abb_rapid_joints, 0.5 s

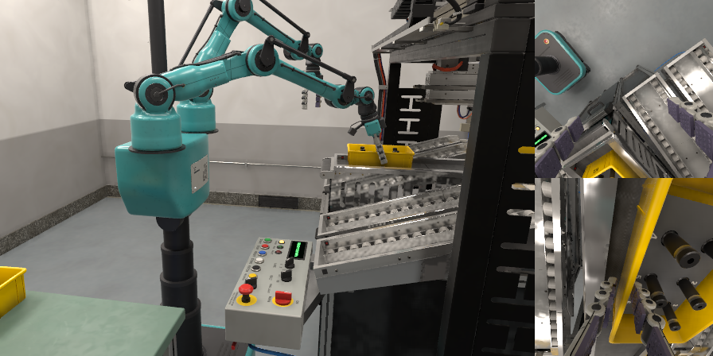R joints -32 73 111 -5 67 34, 760 252 1071, 37 14 -92, 0 99 15, 22. L joints 43 32 117 0 90 -68, 457 577 1221, 0 -1 -100, 42 91 0, 116. Torso joints 380. Camera 573 -1308 1404, -16 95 -27, 99 17 1
T_ROB_R: MoveAbsJ [-31.9,73.5,111.3,-5.0,67.0,34.4], vmax, fine, tool0;
T_ROB_R: g_MoveTo 22.4;
T_ROB_L: MoveAbsJ [43.3,31.9,116.8,0.4,89.9,-68.1], vmax, fine, tool0;
T_ROB_L: g_MoveTo 116.0;
Set_torso [380.1];

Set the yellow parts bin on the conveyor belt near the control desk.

T_ROB_R: MoveAbsJ [-32.2,63.0,113.2,-4.9,66.9,34.8], vmax, fine, tool0;
T_ROB_R: g_MoveTo 62.4;
